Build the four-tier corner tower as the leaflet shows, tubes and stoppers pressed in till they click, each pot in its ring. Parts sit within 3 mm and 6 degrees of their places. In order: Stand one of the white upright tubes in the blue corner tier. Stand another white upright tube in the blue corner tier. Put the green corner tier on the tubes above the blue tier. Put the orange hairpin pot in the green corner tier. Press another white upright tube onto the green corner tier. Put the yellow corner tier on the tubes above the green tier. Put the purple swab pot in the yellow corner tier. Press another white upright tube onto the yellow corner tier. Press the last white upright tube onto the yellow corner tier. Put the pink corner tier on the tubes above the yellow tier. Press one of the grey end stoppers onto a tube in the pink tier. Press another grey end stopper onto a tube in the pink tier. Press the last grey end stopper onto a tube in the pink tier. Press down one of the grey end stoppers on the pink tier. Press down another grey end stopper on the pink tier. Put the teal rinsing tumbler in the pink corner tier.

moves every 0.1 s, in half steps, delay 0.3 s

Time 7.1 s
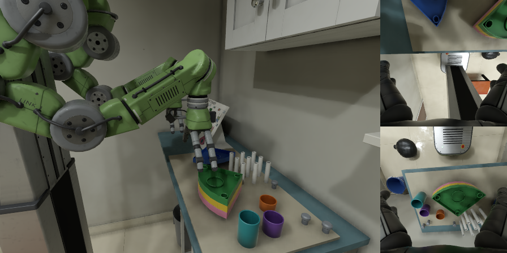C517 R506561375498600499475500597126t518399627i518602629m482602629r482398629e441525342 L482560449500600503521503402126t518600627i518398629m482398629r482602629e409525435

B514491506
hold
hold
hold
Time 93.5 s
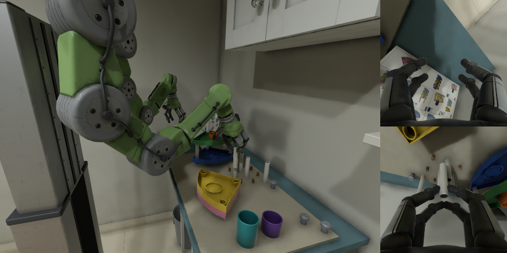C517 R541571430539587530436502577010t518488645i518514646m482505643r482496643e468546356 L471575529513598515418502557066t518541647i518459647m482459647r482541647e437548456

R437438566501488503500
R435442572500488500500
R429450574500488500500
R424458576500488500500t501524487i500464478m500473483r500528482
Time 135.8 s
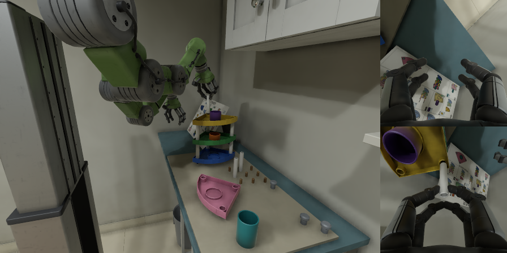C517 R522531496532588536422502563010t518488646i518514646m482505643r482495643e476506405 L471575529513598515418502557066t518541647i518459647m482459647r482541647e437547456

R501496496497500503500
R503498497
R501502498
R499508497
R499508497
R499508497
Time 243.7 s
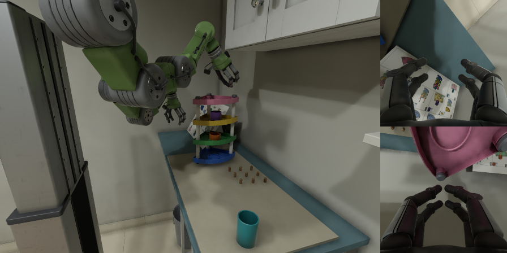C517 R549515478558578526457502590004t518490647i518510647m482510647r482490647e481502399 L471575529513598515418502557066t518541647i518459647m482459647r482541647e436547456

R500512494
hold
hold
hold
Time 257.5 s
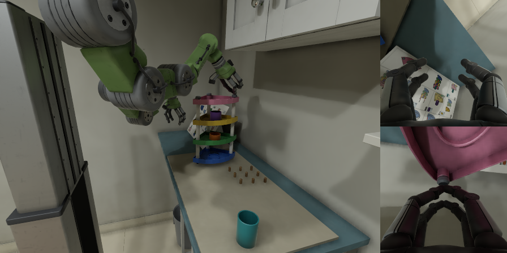C517 R552521478560576527457502590000t518497645i518505646m482504646r482496646e481506397 L471575529513598515418502557066t518541647i518459647m482459647r482541647e436547456

hold
hold
R495494496
R494490498
R490482498499498502500
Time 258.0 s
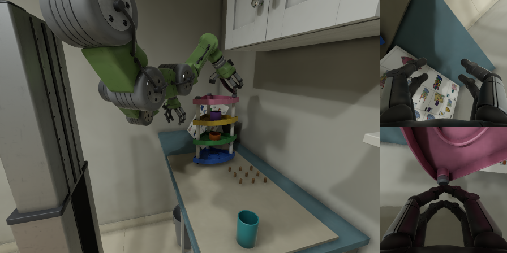C517 R552521478560576527457502590000t518497645i518505646m482504646r482496646e481505397 L471575529513598515418502557066t518541647i518459647m482459647r482541647e436547456

R484474498495496507500t500531478i500456464m500456464r500543464
R461468502491494512500t500523485i500465475m500465475r500535475
R436468510489492517500t500507496i500485492m500486492r500514492
R423472522487490523500t500495501i500502500m500503500r500497500
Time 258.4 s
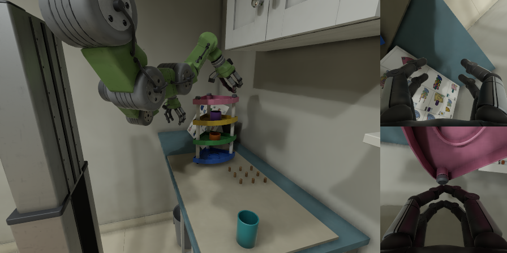C517 R551519478559576527456502590000t518497645i518505646m482504646r482496646e481503398 L471575529513598515418502557066t518541647i518459647m482459647r482541647e436547456

R419480534486488525500t500494501i500505500m500505500r500495500
R423492546484488526500
R429504552486486527500
R447514550490488522500
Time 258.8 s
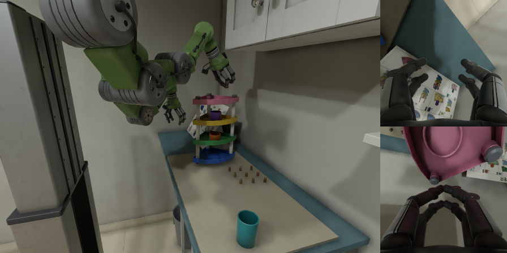C517 R538514482546585524450503587000t518493646i518506646m482507646r482493646e479492403 L471575529513598515418502557066t518541647i518459647m482459647r482541647e436547456

R465526542494492517500
R480528525
R490528509501498503500
R496520500
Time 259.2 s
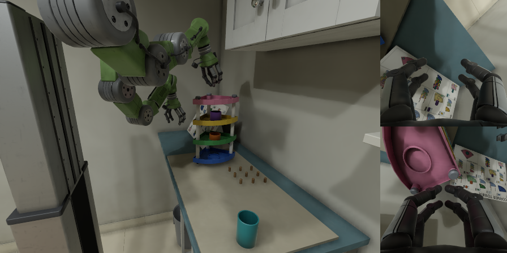C517 R525516493530594518443503582004t518490647i518510646m482510646r482490646e479479412 L471575529513598515418502557066t518541647i518459647m482459647r482541647e436547456

R497508497
R497502497
hold
hold
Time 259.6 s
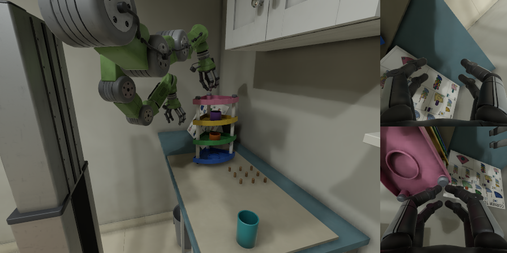C517 R523521496527595518442502581005t518490647i518510646m482510646r482490646e479480413 L471575529513598515418502557066t518541647i518459647m482459647r482541647e436547455

R498498495
hold
hold
Rt500503500i500498500m500498500r500502500
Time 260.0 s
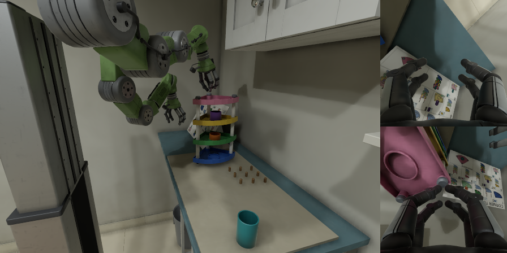C517 R523522497527595518441501581005t518490647i518510646m482510646r482490646e479480413 L471575529513598515418502557066t518541647i518459647m482459647r482541647e436547456

R501502496t500505500i500496500m500496500r500505500
R503504497t500505500i500496500m500496500
R503504497t500504500i500495500m500496500r500504500
R500502496t500505498i500494498m500494498r500506498
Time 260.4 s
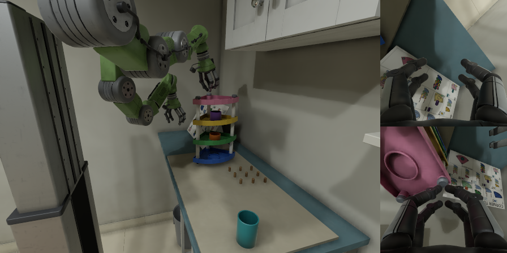C517 R523522496527595518441501581002t518491647i518510646m482509646r482491646e479481413 L471575529513598515418502557066t518541647i518459647m482459647r482541647e436547455

R498502495t500516491i500478488m500478488r500522488
R498502495t500527483i500463474m500463474r500537474
R498502495t500527482i500463473m500463473r500537473
R498504495t500520488i500471482m500471482r500529481
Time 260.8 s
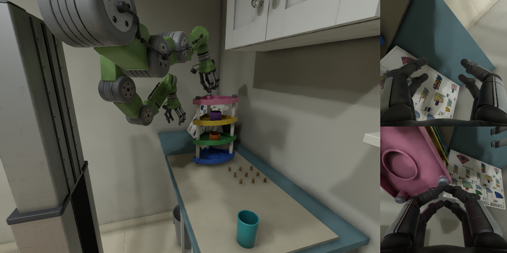C517 R524523497527595518441501581000t518495646i518507647m482506646r482495647e479481413 L471575529513598515418502557066t518541647i518459647m482459647r482541647e436547456

R500504496t500515492i500477487m500477487r500523487
R500506496t500519489i500472483m500473483r500527483
R500508496t500522487i500468480m500469480r500532479
R499510497t500525484i500464475m500465475r500536474
Rt500528481i500461471m500461471r500539470
R500512496t500530478i500458466m500458466r500542465
R501512496t500531477i500456464m500457464r500543463
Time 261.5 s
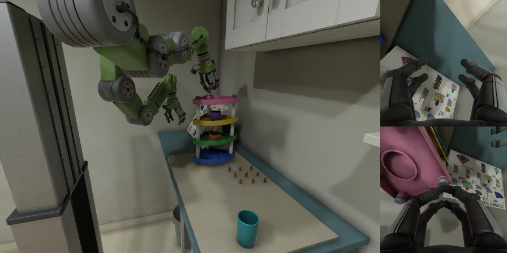C517 R524523497527594518441501581000t518497646i518506646m482505646r482495646e479481413 L471575528513598515418502557066t518541647i518459647m482459647r482541647e436547456

R501514496
R501514496
R499498497
R498498495
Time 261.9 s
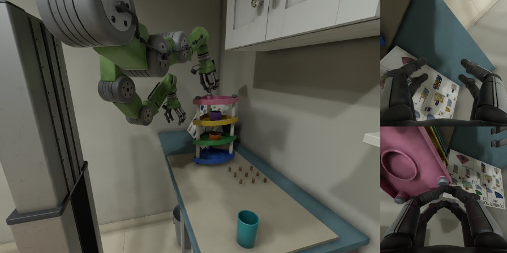C517 R524523497527594518441501581000t518497645i518506646m482505646r482496646e479481413 L471575528513598515418502557066t518541647i518459647m482459647r482541647e437547456

hold
hold
R498498495
hold
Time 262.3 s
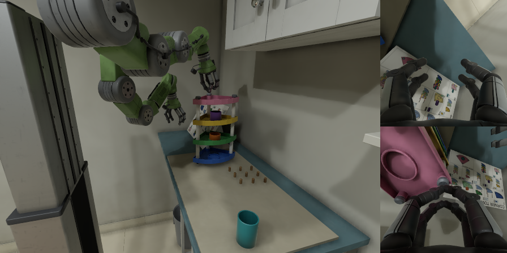C517 R524523497527595518441501581000t518497645i518506646m482505646r482496646e479481413 L471575529513598515418502557066t518541647i518459647m482459647r482541647e437547456

R498498495
R496494494
R494490493
R494490493
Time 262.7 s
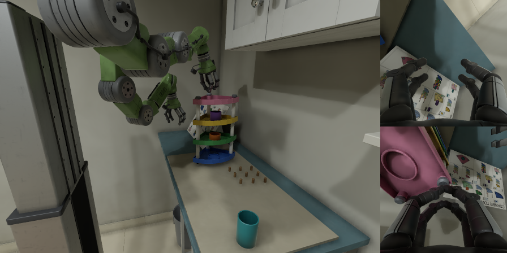C517 R524523497527595518441501581000t518497645i518506646m482505646r482496646e479481413 L471575529513598515418502557066t518541647i518459647m482459647r482541647e436547455

hold
hold
hold
hold
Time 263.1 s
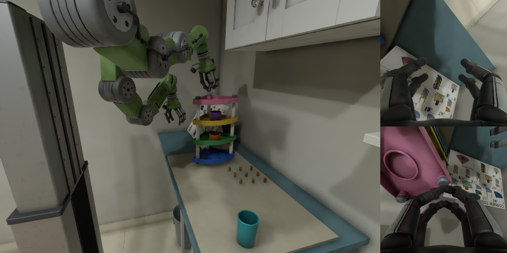C517 R524522496527595518441501581000t518497645i518506646m482505646r482496646e479481413 L471575529513598515418502557066t518541647i518459647m482459647r482541647e436547456

R500500496
R500502496
R500502496
R497502497
R499500497
R499500497
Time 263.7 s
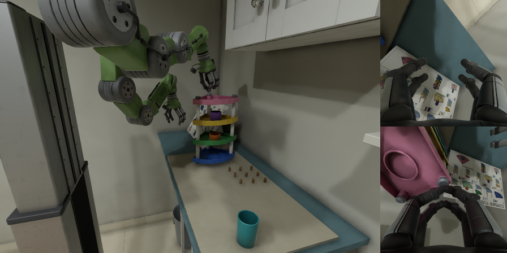C517 R524522496527595518441501581000t518497645i518506646m482505646r482496646e479481413 L471575529513598515418502557066t518541647i518459647m482459647r482541647e436547456

R500500496
hold
R498500495
R498502495
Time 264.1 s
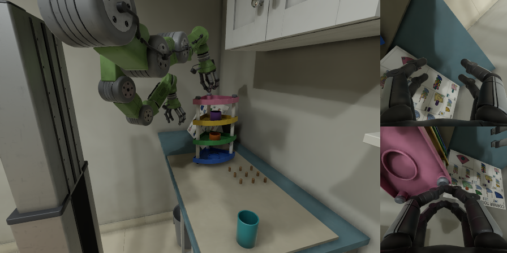C517 R524523497527595518441501581000t518497645i518506646m482505646r482496646e479481413 L471575529513598515418502557066t518541647i518459647m482459647r482541647e436547455

R498502495
R500504496
hold
R498498495
hold
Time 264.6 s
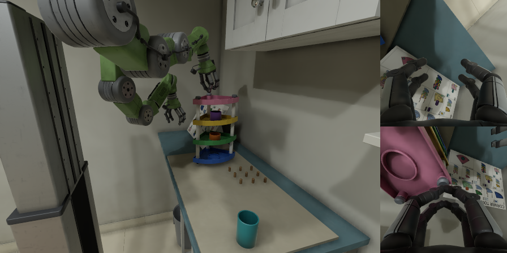C517 R524523497527594518441501581000t518497645i518506646m482505646r482496646e479481413 L471575529513598515418502557066t518541647i518459647m482459647r482541647e436547455

R498498495
hold
hold
hold
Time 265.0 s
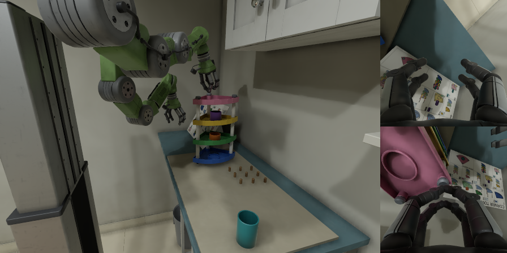C517 R524523497527595518441501581000t518497645i518506646m482505646r482496646e479481413 L471575529513598515418502557066t518541647i518459647m482459647r482541647e436547456

R498492495
R498488493
R500478487
R504472474499504502500
R510468444499508502500
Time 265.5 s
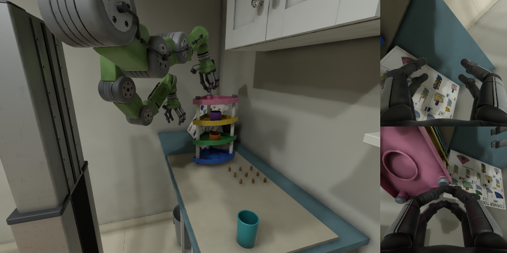C517 R524522496527595518441501581000t518497645i518506646m482505646r482496646e479481413 L471575529513598515418502557066t518541647i518459647m482459647r482541647e436547455

R515474416499510502500
R519488394499510502500
R520498386499512502500t500530478i500457465m500458465r500542464
R518514385497512501500t500516488i500471480m500472480r500528479
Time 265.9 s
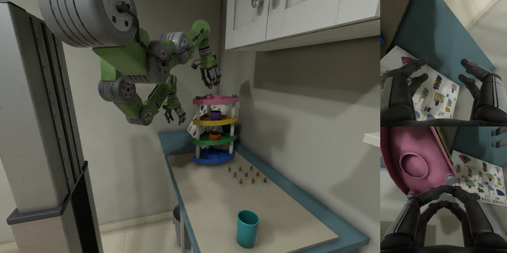C517 R526517487527595517445501583000t518497645i518506646m482505646r482496646e480484407 L471575529513598515418502557066t518541647i518459647m482459647r482541647e436547455

R516524389496512500500t500486500i500505498m500506498r500494498
R513530392495514502500t500469502i500532501m500533501r500467501e494536430
R514532390497514503500t500466502i500536502m500536502r500464502e491532426
R513536387497514503500t500475501
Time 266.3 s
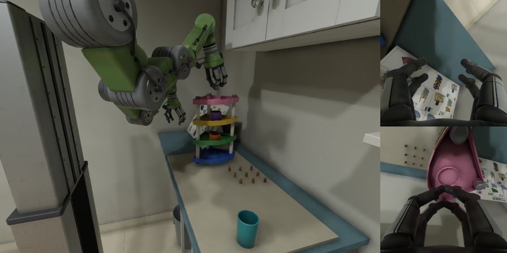C517 R530518464528595516451500587000t518494645i518505644m482505645r482495645e479496392 L471575528513598515418502557066t518541647i518459647m482459647r482541647e436547456

R511544386497512503500
R507550385497512501500e484560430 Le501498503
R504554386496514500500e482568433 Le502496501
R504552388496514500500
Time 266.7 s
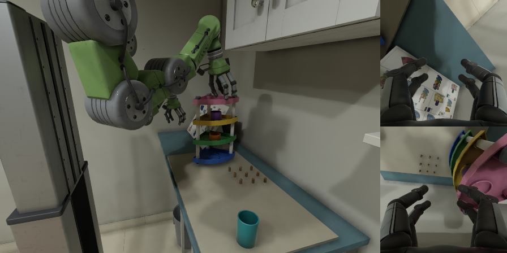C517 R532525444528595513459499591061t518461647i518538647m482538647r482462647e477502380 L471575529513598515418502557066t518541647i518459647m482459647r482541647e436547456

R502548392497514503500
R504550393497512503500
R504550393497512501500
R502552392497514501500
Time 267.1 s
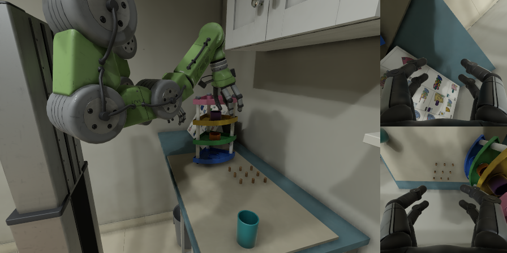C517 R533535421529595510467500594065t518459647i518540646m482541647r482459647e473515365 L471575528513598515418502557066t518541647i518459647m482459647r482541647e436546456

R500554391497514501500
R498552392497514501500
R495552393497514501500
R497554394497514501500
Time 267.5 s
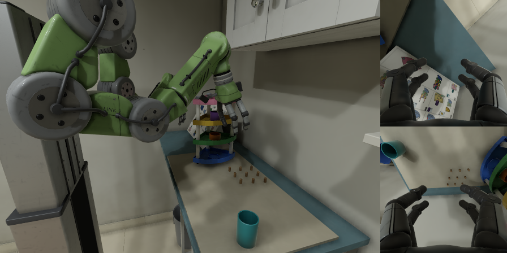C517 R533547396528596507476500597065t518459647i518540646m482541647r482459647e464526348 L471575529513598515418502557066t518541647i518459647m482459647r482541647e436546456

R502558394496512499500
R500564397496512499500
R495570404498514499500
R494576408497514501500
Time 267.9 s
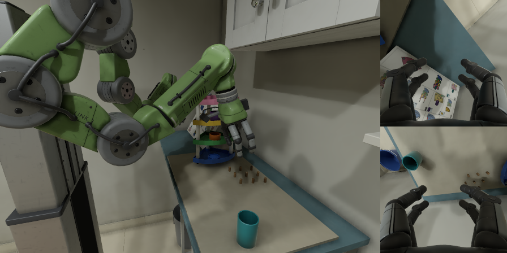C517 R533558375529596504485500599065t518459647i518540646m482541647r482459647e454534338 L471575528513598515418502557066t518541647i518459647m482459647r482541647e436546456

R499580412498512499500
R501578430498512499500
R501572451500510500500
R501560475
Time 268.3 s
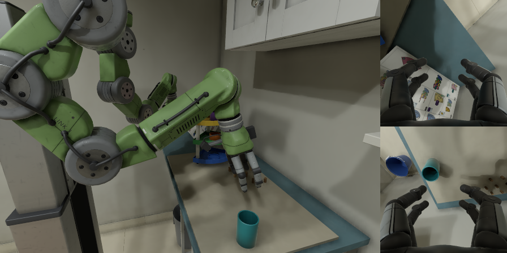C517 R533573356529596501494501600065t518459647i518540646m482541647r482459647e443540335 L471575528513598515418502557066t518541647i518459647m482459647r482541647e437546456

R500544487
R500528496
R499514497
hold
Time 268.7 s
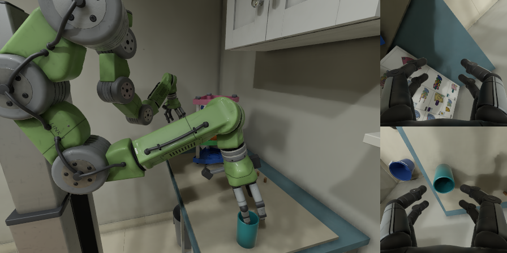C517 R533585349528596500498501600065t518459647i518540646m482541647r482459647e440544335 L471575528513598515418502557066t518541647i518459647m482459647r482541647e437546456

R498500499
hold
hold
hold
hold
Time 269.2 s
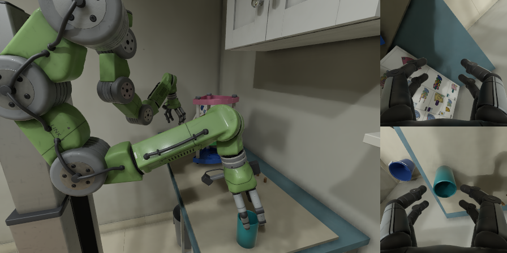C517 R533588349529596500498501600065t518459647i518540646m482541647r482459647e439545335 L471575528513598515418502557066t518541647i518459647m482459647r482541647e437546456

hold
R500500500
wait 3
R501520498
R503544499
R503556499
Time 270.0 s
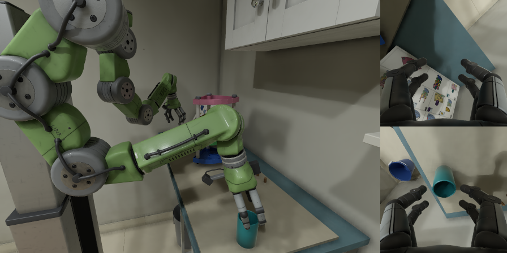C517 R533588349529596500498501600065t518459647i518540646m482541647r482459647e439545335 L471575528513598515418502557066t518541647i518459647m482459647r482541647e437546456

R502554501
R500544500
R498532499t500503500i500497500m500497500r500503500
R498518499t500508500i500492500m500492500r500508500
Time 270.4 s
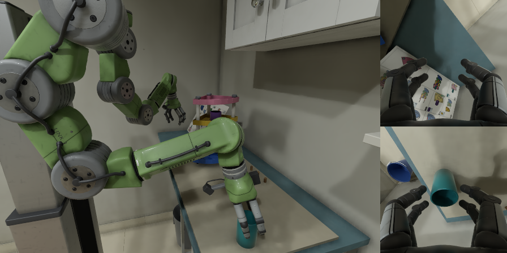C517 R534597349528596500498501600065t518459647i518540646m482541647r482459647e439546335 L471575528513598515418502557066t518541647i518459647m482459647r482541647e437546456

R498512499t500512500i500488500m500488500r500512500
Rt500508500i500493500m500492500r500508500
Rt500505499i500493499m500492499r500508499
Rt500511497i500484496m500484496r500516496
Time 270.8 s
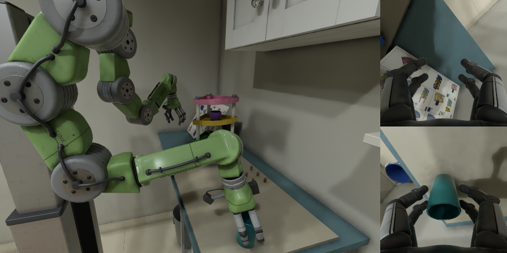C517 R534603350529596500498501600051t518466647i518534646m482535647r482465647e439548335 L471575528513598515418502557066t518541647i518459647m482459647r482541647e437546456

Rt500517495i500475493m500476493r500524493
Rt500517495m500478493r500523493
R499498497
R497494497
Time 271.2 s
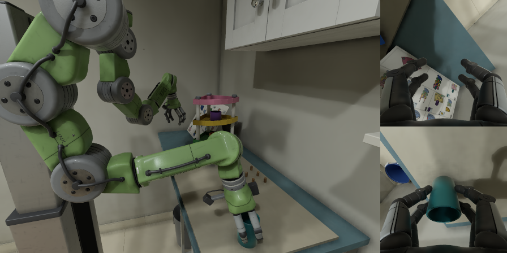C517 R534604350529596500498501600040t518472646i518528646m482527646r482472646e439548335 L471575528513598515418502557066t518541647i518459647m482459647r482541647e437546456

R496486500
R495472507
R497458518498496499500
R499446532498494499500
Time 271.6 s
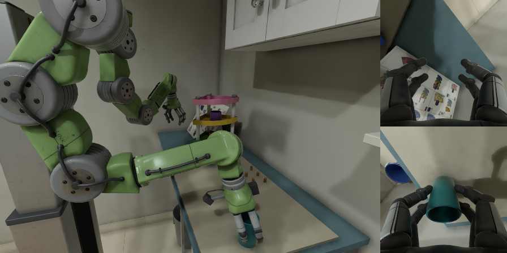C517 R534603350529596500498501600040t519472646i518528646m482527646r482472646e439548335 L471575528513598515418502557066t518541647i518459647m482459647r482541647e437546456

R496438550500492500500
R492432566502492501500
R493430576502490501500
R493430581500490500500
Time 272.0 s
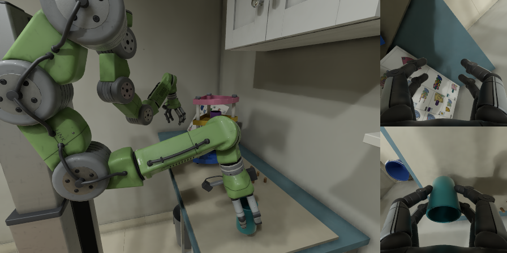C517 R534594355529596500495502600040t519472646i518528646m482527646r482472646e440547334 L471575528513598515418502557066t518541647i518459647m482459647r482541647e437546456

R497430582500490500500
R503428582502488501500
R508428582502488501500
R504428581502490501500
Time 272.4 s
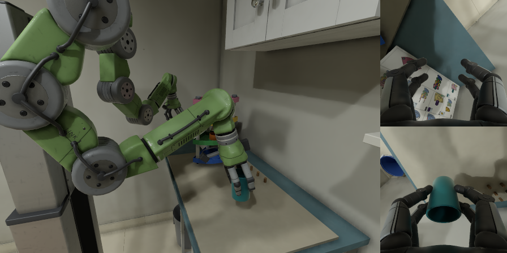C517 R533579371530596501489502599039t519472646i518528646m482527646r482472646e447544335 L471575528513598515418502557066t518541647i518459647m482459647r482541647e437546456

R499428581502490501500
R498428578502488501500
R498426578500488500500
R498426580500490500500
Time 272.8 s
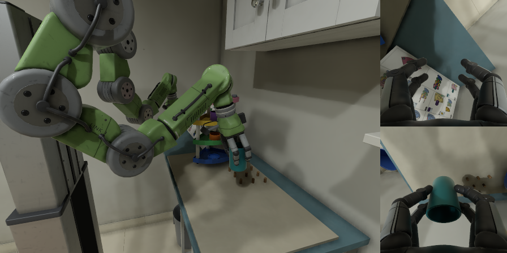C517 R534563391529596504480502598039t519473646i518528646m482527646r482472646e461538345 L471575529513598515418502557066t518541647i518459647m482459647r482541647e437546456

R496424584502490501500
R496424584502488501500
R496424580502488501500
R497428576503488499500
